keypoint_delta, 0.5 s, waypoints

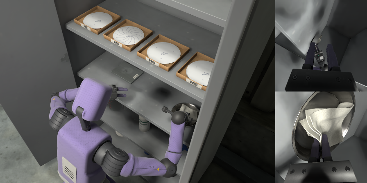R 243 1074 762, 36 78 52, 33 -62 71, 4. L -72 1022 896, 90 34 26, 24 -91 34, 24. Camera 1110, 0 75 66, 100 0 0

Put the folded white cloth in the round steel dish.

R500501499499504495506490510 L500500500500501500500501500
